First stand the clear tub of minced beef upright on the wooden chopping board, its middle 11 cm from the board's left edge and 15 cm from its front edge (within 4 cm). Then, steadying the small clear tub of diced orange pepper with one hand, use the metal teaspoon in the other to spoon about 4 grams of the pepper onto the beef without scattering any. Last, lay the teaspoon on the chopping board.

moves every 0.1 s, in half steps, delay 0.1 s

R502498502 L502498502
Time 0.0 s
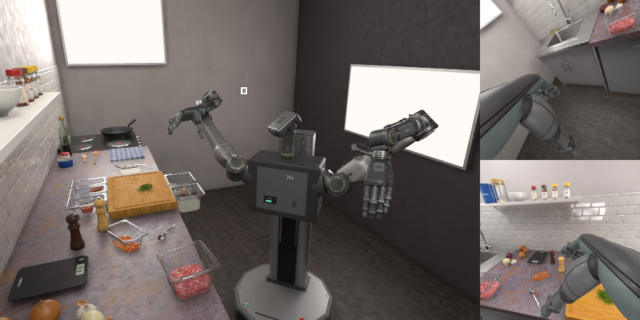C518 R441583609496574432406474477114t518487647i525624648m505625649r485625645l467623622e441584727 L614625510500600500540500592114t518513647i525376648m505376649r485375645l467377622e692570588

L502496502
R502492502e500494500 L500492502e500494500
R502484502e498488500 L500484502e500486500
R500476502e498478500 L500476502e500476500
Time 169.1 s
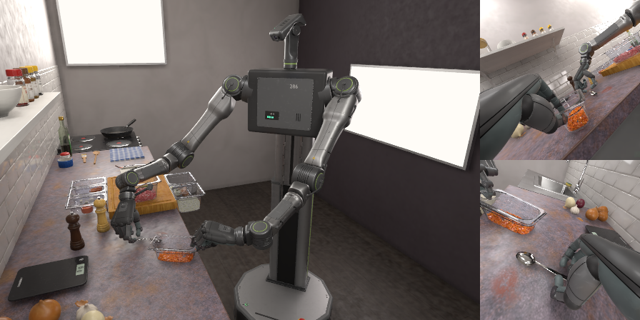C518 R397674534523597496489498401010t521536628i521576630m508552587r488549574l475546568e428617635 L461660501430571512571571496000t519455648i520435649m507447574r488449567l474450560e569614549

R502474502503504509500r500500502l500500502
R502476502503506519500r500500502
R504484503506508525500r500500502l501501501
R504490503507508531500r500500502
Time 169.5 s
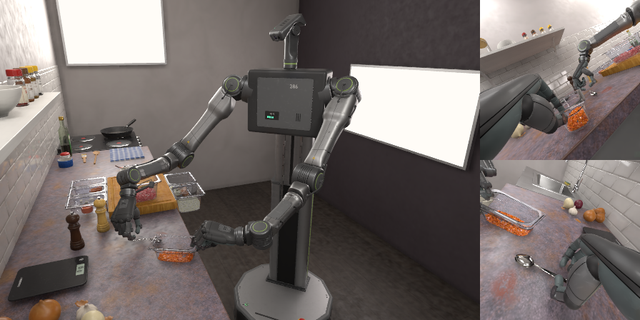C518 R396671534515599497486499401010t521536628i521576630m508552588r488549577l475546570e429618637 L461660501430571512571571496000t519455648i520435649m507447574r488449567l474450560e569614549

R504494503508508530500r500499502l500501501
R502494500507508523500
R502496500504506515500
hold
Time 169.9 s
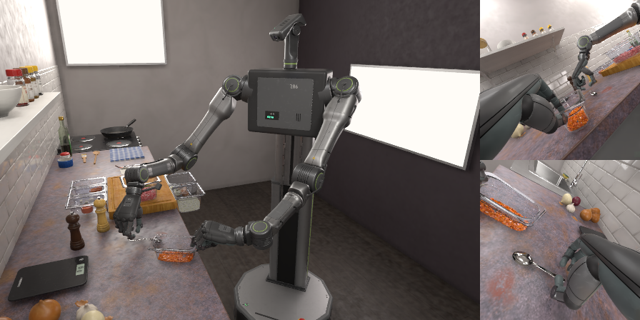C518 R396670534502600500482500402010t521536628i521576630m508552588r489548579l474547571e433621637 L461660501430571512571571496000t519455648i520435649m507447574r488449567l474450560e569614549

hold
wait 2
R504500501500498500500
R504504501500494500500
R502508500500490502500
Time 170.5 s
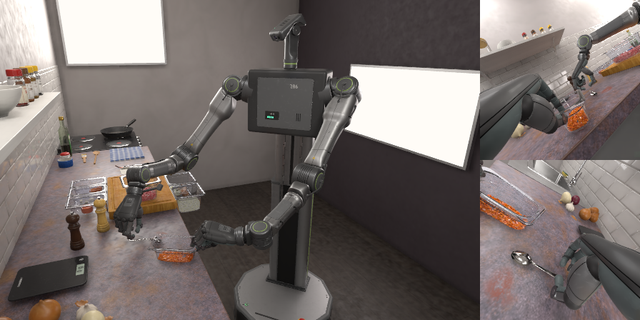C518 R396671534500600500482500402010t521536628i521576630m508552588r489548579l474547571e433622637 L461660501430571512571571496000t519455648i520435649m507447574r488449567l474450560e569614549

R502510500500488502500
R502510502500488502500
R502510502500488500500
R502510502500490500500
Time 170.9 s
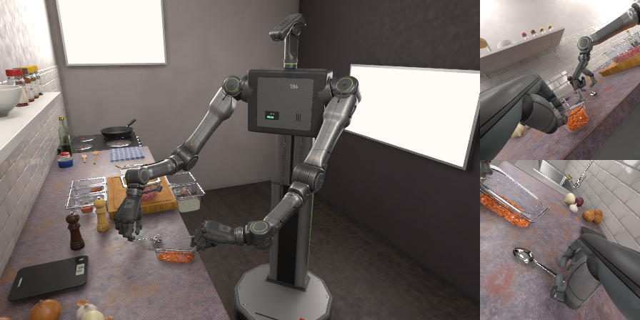C518 R395673534499600500488500401010t521536628i521576630m508552588r489548579l474547571e433621636 L461660501430571512571571496000t519455648i520435649m507447574r488449567l474450560e569614549

R502510500
R502508500500496500500
R502508500
R502508500
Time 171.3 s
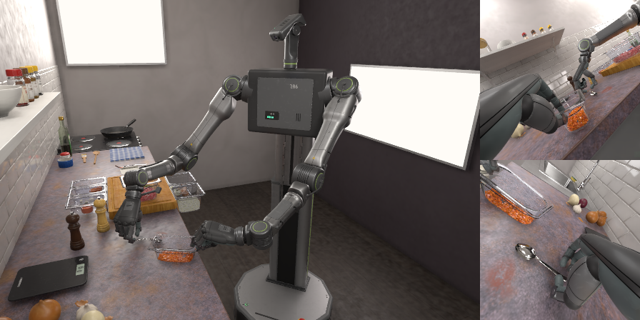C518 R395675534500600500492500400010t521536628i521576630m508552588r489548579l474547571e433621636 L461660501430571512571571496000t519455648i520435649m507447574r488449567l474450560e569614549

R502508500
R504508501
R504506503
R504506503
